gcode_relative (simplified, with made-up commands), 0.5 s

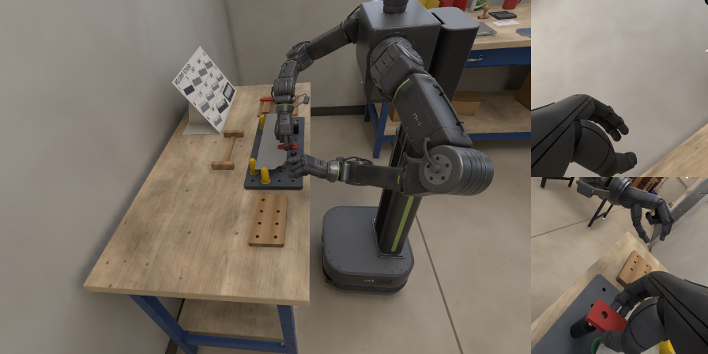R 364 106 955, 0 0 -100, -1 100 0, 23, tips 12 21 104, 20 56 105, 5 57 104, -8 36 47, -18 35 43. L 349 306 1004, 86 1 -50, -50 -1 -86, 22, tips 13 -22 104, 20 -57 105, 5 -57 105, -8 -34 55, -18 -33 50. Base. Camera 273 950 1593, 17 -72 -68, -99 -13 -11

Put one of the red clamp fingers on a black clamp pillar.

T1 G91 G1 X0.4 Y0.2 Z-3.8 A-0.2 B0.0 C-1.5 S8.4
T2 G91 G1 X0.0 Y0.0 Z0.0 A0.0 B0.0 C0.0 S21.7
